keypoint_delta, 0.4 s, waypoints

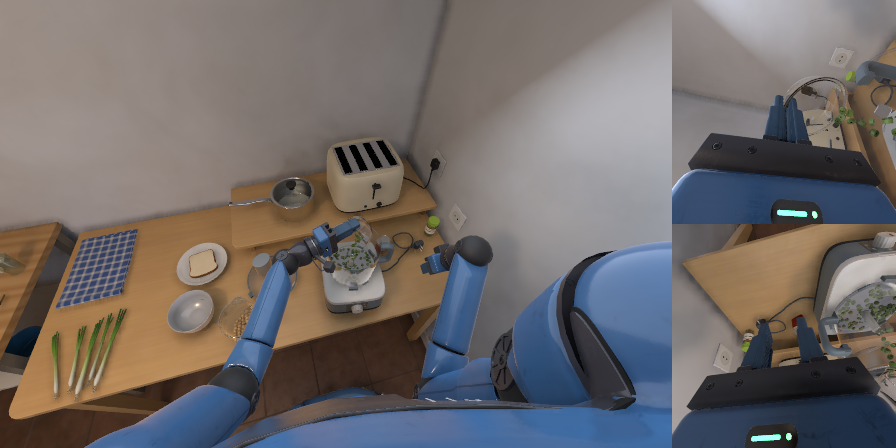R 292 722 391, -8 94 33, -97 0 -24, 36. L 54 615 472, 86 -10 50, 9 99 5, 6. Base. Camera 981, 0 79 61, 100 0 0

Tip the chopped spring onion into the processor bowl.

L490521494498460498494470495 B500500500
